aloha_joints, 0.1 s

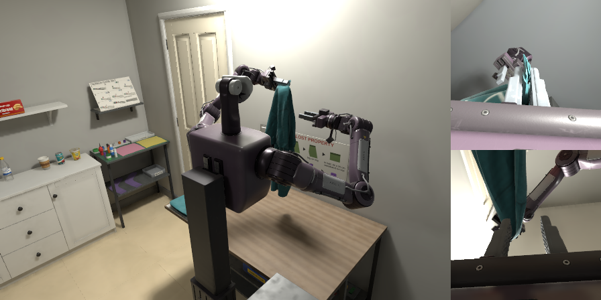R joints 52 36 -19 99 -61 36 -116, 509 -35 695, -2 100 7, -100 -2 -1, 39. L joints 96 40 -47 66 -72 53 -70, 570 105 818, 0 -100 -9, -64 -7 76, 8. Torso joints 945. Base. Camera -675 -740 1100, 63 67 -39, 71 -70 -7
[1.668, 0.707, -0.826, 1.152, -1.260, 0.921, -1.220, 0.08, 0.905, 0.629, -0.337, 1.728, -1.069, 0.625, -2.033, 0.35, 0.945, 0.000, 0.000, 0.000]

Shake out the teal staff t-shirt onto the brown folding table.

[1.669, 0.704, -0.829, 1.146, -1.260, 0.931, -1.227, 0.05, 1.017, 0.574, -0.436, 1.637, -1.097, 0.639, -2.064, 0.34, 0.945, 0.000, 0.000, 0.000]
